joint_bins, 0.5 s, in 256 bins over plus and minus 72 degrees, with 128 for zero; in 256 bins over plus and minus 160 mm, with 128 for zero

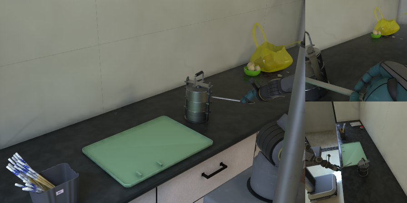R joints 118 40 72 122 50 -1 -36, 422 -312 169, 65 34 -69, 42 -91 -5, 0, tips 15 35 89, 15 53 91, 5 38 53. Torso joints 590. Base. Camera -385 852 819, 69 -58 -43, -65 -76 -1

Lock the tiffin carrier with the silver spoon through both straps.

108 120 113 116 136 126 137 1 128 128 128 128 128 128 128 128 128 128 128 128 128
